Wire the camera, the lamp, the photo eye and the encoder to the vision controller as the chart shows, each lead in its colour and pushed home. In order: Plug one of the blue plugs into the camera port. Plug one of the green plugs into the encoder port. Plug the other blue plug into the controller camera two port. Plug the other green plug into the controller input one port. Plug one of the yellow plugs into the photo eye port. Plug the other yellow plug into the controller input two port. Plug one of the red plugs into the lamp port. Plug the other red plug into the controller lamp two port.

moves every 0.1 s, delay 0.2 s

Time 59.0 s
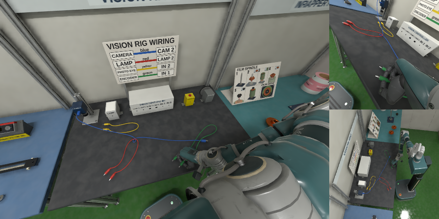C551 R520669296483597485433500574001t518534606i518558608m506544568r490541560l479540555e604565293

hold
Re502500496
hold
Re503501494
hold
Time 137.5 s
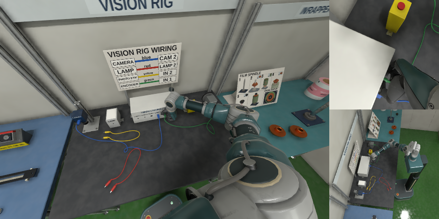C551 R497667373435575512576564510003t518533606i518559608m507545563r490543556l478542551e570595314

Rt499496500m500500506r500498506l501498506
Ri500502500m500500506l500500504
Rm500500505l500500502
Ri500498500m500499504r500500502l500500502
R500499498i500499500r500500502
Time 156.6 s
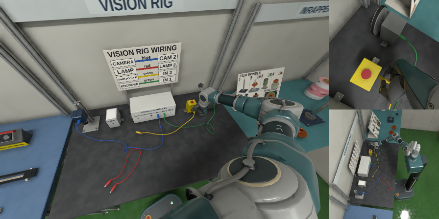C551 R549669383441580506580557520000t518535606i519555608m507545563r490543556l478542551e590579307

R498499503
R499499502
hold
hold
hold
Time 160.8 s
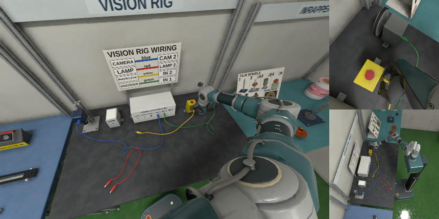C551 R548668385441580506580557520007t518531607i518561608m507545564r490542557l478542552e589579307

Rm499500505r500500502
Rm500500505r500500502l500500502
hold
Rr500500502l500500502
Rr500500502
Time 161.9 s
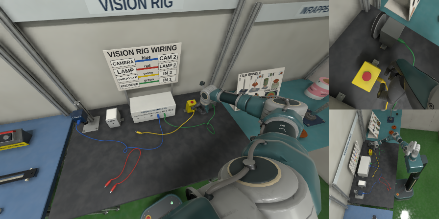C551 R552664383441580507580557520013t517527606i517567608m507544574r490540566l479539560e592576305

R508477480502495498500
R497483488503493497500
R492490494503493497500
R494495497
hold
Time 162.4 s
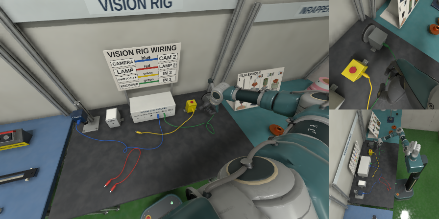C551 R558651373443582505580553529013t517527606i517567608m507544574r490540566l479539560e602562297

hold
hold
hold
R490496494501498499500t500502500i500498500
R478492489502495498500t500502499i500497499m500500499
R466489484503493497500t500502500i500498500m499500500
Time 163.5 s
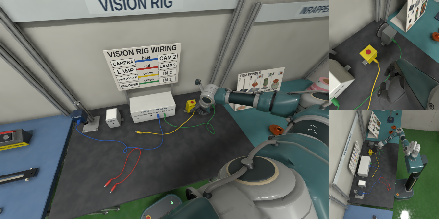C551 R540646365448585503577545545009t518530606i518565608m506544574r490540566l479539560e601563298

R454498482504491497500i500499500
R455499482504491496500
R456500483504491496500
R456499485505491497500
R455500486505489496500e472522518
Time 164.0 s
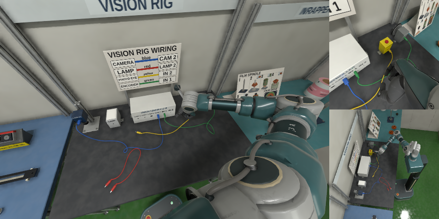C551 R517644356454589501571536561011t517529606i518565608m506544575r490540566l479539560e594573305

R453502486506488495500
R450505488507487495500
R447508489507487495500
R446512491506487494500e454523515
R447515492506487494500
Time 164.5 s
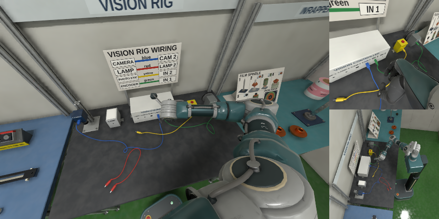C551 R493645349461592502559524577010t517529606i518565608m506544575r490540566l479539560e578586314

R450518493507487495500
R455520493507487495500
R464521495507487495500e467512504
R471524496506487495500
R478531498505491497500
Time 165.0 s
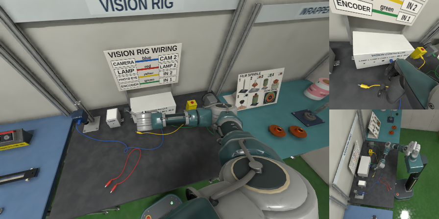C551 R468654346470595504541509591010t517529606i518565608m506544575r490540566l479539560e554598320

R482537499503495498500
R488535499e485512494
R493527499501499500500
R497514499501499500500
hold
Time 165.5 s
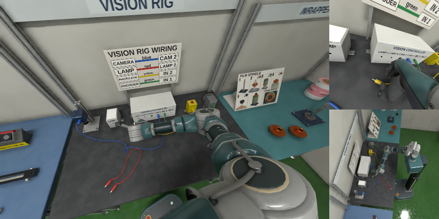C551 R457670346475597506528501596010t517529606i518565608m506544575r490540566l479539560e542604318

hold
R501503500
R501507501
R501509500
R500508499
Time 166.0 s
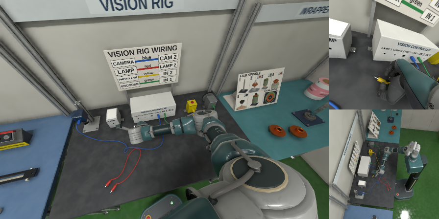C551 R456674346475597507527500596010t517529606i518565608m506544575r490540566l479539560e541605318

R500507499
R500506499
R500505499
R499504500
hold
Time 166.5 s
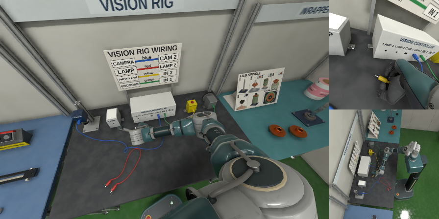C551 R456679346475597507527500596010t517529606i518565608m506544575r490540566l479539560e541607316

R500502499t500500501
Ri500501500
hold
R500502499
hold
Rt500502501i500498501
Rt500504501i500496501
Ri500495500
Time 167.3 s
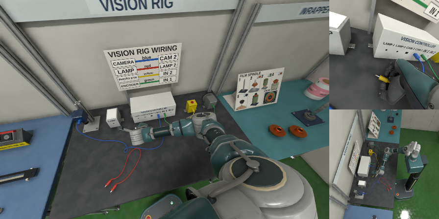C550 R456679347475597507527500596010t517529606i518565607m506544575r490540566l479539560e540607316

Rt500504500i501495500
Ri501495500
Ri501495500
Rt500498500i499500500
Rt500500499i500499499m500500499r500500499l500500499
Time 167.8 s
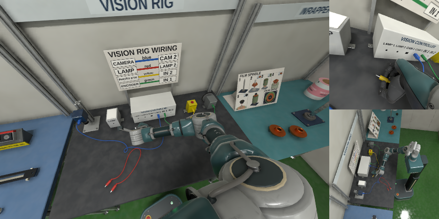C551 R456679347475597507527500596002t518534606i519559608m506544575r490540566l479539560e540607316

R500499498t500502499i500498499m500500497r500500497l500500497
R500496498
R500492499t500503499i500497499m500500497r500500497l501500497
R500489499t500502499m500500497r500500497l501501497
R500489499t500501500i500498500m500500497l500501498
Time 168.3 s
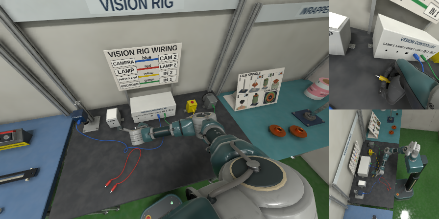C551 R456679347475597507527500596002t518534606i518558607m507544572r490540563l479539557e540607316

R499490499m500500497r500501498e501494504
R499494499i500498499
hold
R500500498
hold
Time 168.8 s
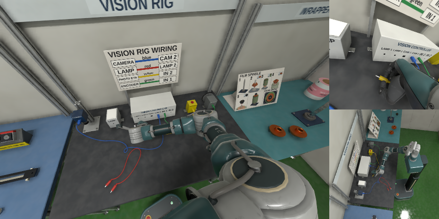C551 R456674347475597507527500596002t518534606i518558608m507544568r490541560l479540555e541605318

hold
R502491495499501501500t500503499i500497499
R505481492499503502500t500505497i501495497m500500499l500501499
R508474490498505502500t500507497i501493497m500500498r499501498
R510472488497507503500t501508496i501493496m500500497l500501498
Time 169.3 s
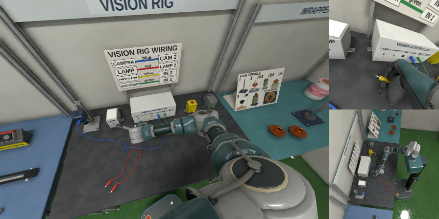C551 R457672346474596506528501596002t518534606i518557608m507544568r490541560l479540555e542605318

R514475487495509504500t502509496i502492496m500500497r500501497l500501498e516492502
R518479487494511505500t502510495i502490495m500501498l500501498
R522483488494512506500t501512494i502489494m500501498r500501498
R524486487494512506500t502513493i502488493
R526487489494511506500t502515492i503487492l500500499
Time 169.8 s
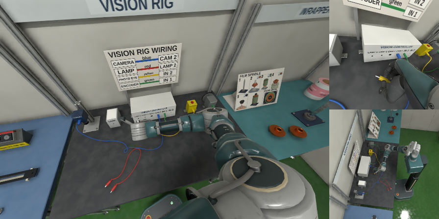C551 R464660340468595504542511590000t518535606i519556607m507545564r490542557l478542552e550602318

R527488490494511506500
R528489492494512506500t502514493
R528491493494512505500t501509496i502491496m500500499r500501499e529489495
R527494496494512505500t501507497i501493497
R526496500494512506500t501508496i501492496
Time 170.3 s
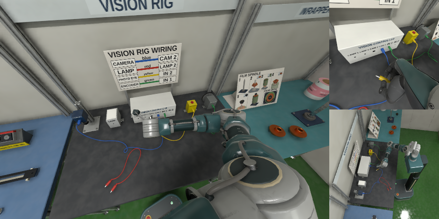C551 R478653335458591502558526577000t518535606i519556607m507545563r490543556l478542551e564600315

R525498503493512506500t501507497i501493496
R524498506494511506500
R523500510494511506500m500500501
R524503513494512506500
R527506515494512506500
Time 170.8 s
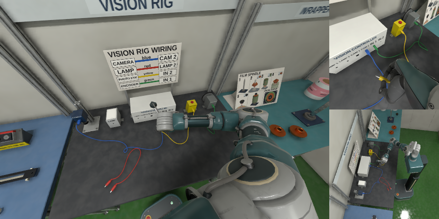C551 R490651337449586502569540560001t518535606i519556608m507545562r490544556l478542551e577593311

R528509515494512506500e522481491
R528510516494512506500
R526509516494512506500
R524509515494512505500
R521510514494511505500
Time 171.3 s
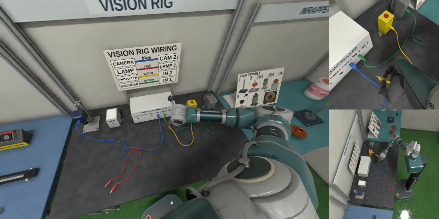C551 R504656345440580505575554538001t518535606i519556608m507545563r490544556l478542551e588585306

R517512514495510505500
R512514516496508504500
R503518522498505503500
R496519528499503502500
R493517526
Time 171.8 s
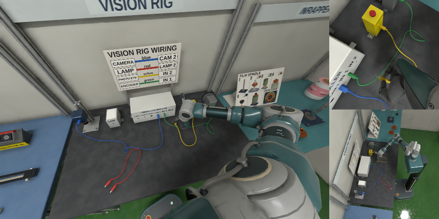C551 R513662355434575509575563520001t518535606i519556608m507545563r490544556l478542551e591583304

R494512519499501500500t502509495i502491495
R497506509t501511494i502490494
Rt501507496i501493496
hold
Rt501507497
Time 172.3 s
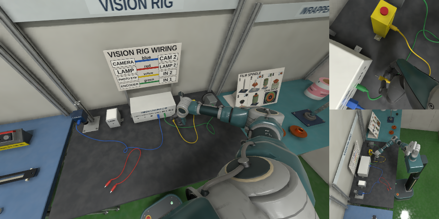C551 R511669365434574509574565517000t518535606i519556608m507545563r490544556l478542551e585590306

hold
hold
R499499501
R498499503500501500500
R497498506
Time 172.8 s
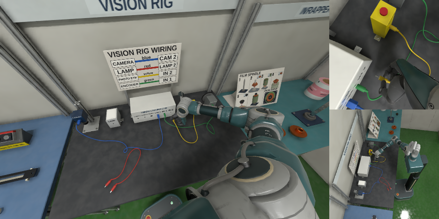C551 R511669365434574509575564517001t518535606i519556608m507545563r490544556l478542551e584590307

R496498507499501499500
R496498508499501499500
R497498508
R498498508500501500500
R498498507499502500500
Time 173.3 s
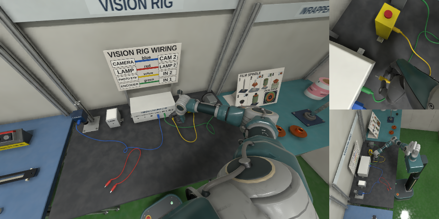C551 R510668369434575509575564515001t518535606i519556608m507545563r490544556l478542551e582591308

R498498506
R498498504
hold
hold
hold
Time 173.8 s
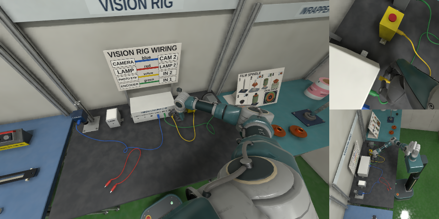C551 R509668372435575510576564513001t518535606i519556608m507545563r490544556l478542551e579592310

R500500499
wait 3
R500499499499499499500
R500499500498498499500
hold
R499499500
R500499501
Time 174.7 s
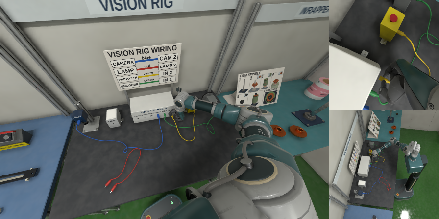C551 R509668373435576508576564513001t518535606i519556608m507545563r490544556l478542551e578592310

R499499501e499497503
R499499501
R499499502
R499499502
R499499502t502508496i502492495
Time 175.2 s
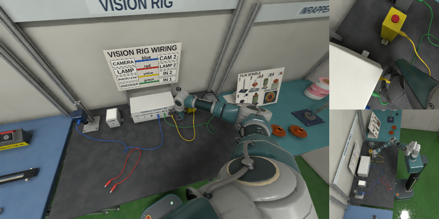C551 R509668374435576507576564513001t517535606i519556608m507545563r490544556l478542551e578591311

R499498503t502510495i502490494
R498498503t502512494i502489493
R498498504t503513493i502487492
R499499503t503515492i503486491
Rt503516491i503485490
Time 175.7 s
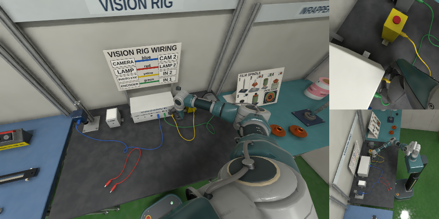C551 R509668375435576507576564513000t517535606i519556608m507545563r490544556l478542551e577592312

R499498502
R499499502t504516491
hold
hold
hold
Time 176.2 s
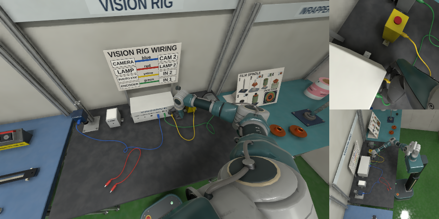C550 R508668376435576507576564513000t516535606i519556608m507545563r490544556l478542551e576592313

R499499502
R498498503
R498498504
R498498505
R498498506
R497498507
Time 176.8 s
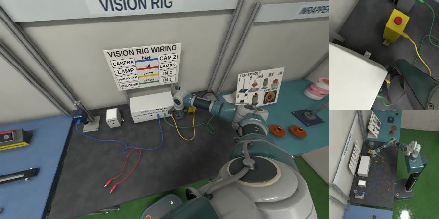C550 R508668377435576507576564513000t516535606i519556608m507545563r490544556l478542551e576592313

R497498507
R498498506
R498497506
hold
R498498506
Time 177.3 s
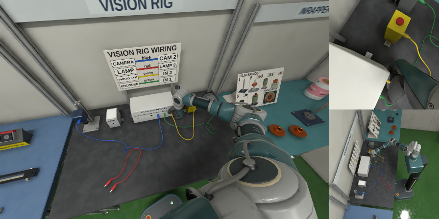C550 R508668378435576507576564513000t516536606i519556608m507545563r490544556l478542551e574592314

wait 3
R498498504t506516492
R499498502
R499499499
R500499498
R500499497
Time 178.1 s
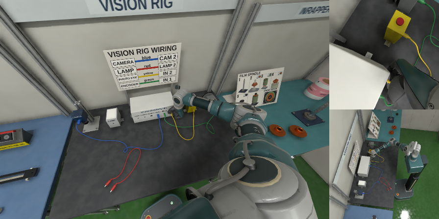C550 R508668378435576507576564513000t516536606i519556608m507545563r490544556l478542551e575592313

R500499496
hold
hold
hold
hold
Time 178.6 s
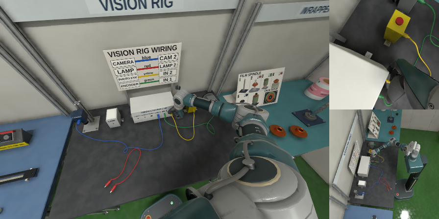C551 R508667376435576507576564513000t517536606i519556608m507545563r490544556l478542551e576592312

hold
Rt502508496i501492495
Rt499500500i500499500
Rt500499500i500501500
Rt500498500i500502500
Rt500498500i500502500
Rt500497501i500503500
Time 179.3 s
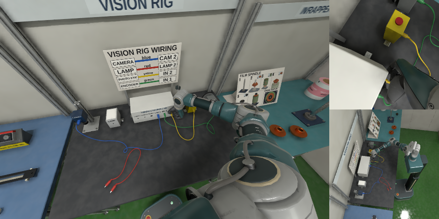C551 R508667376435576507576564513002t517534606i518557608m507545563r490544556l478542551e576592312

Rt500492501i499510499m500499504r500498504l501499503
Ri499508499m500499506r500499504l500499503
Rt500496500m500500506r500499504l501498506
Rt500500499m500500506r500497504l500499503
Rm500500505r500498504
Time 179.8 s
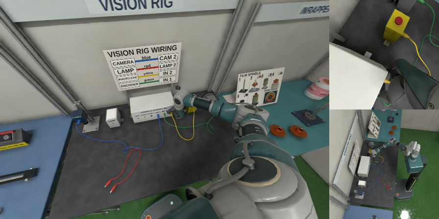C551 R508667376435576507576564513013t518527607i518566608m507544566r490542559l478541553e576592312

Rm500499504r500499504l500500502
Rr500501503
Rr500500502
Rr500500502l500500502
R503495498
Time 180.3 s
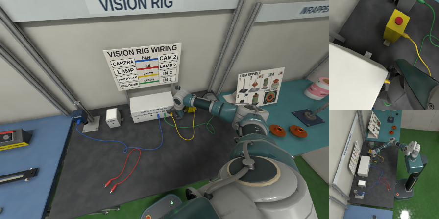C551 R508667376435576507576564513013t518527606i517567607m507543574r490540564l478540557e576592312

R510488496l501500501
R518479489501498500500
R523470479502496500500
R524467473503494500500
R520473472503492500500
